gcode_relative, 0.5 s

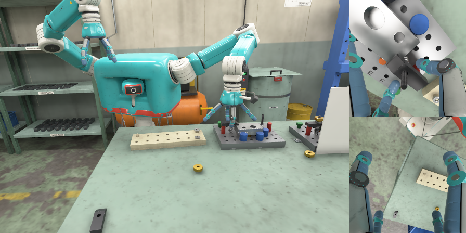R 352 40 322, 0 0 -100, 0 100 0, 126, tips 0 -73 123, 72 0 123, 0 72 123, -72 0 123. L 235 521 74, 1 -1 -100, 93 35 1, 40, tips 0 26 123, 95 0 110, 0 -27 123, -96 0 108. Base. Camera 1003 600 395, -87 -35 -36, -36 93 -4

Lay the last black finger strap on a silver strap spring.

T2 G91 G1 X0.9 Y-0.2 Z32.2 A0.0 B0.0 C0.0 S40.1
T2 M100 (index) 0.8 0.0 -1.3
